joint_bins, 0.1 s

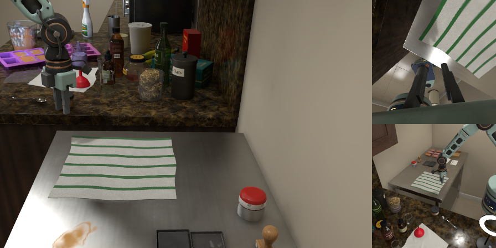R joints 36 39 4 106 -5 36 -28, 476 -292 110, -1 0 -100, -2 -100 0, 27. Torso joints 265. Camera -46 -1138 576, 70 55 -45, 64 -77 6

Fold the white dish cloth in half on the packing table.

124 133 127 127 128 124 131 87 128
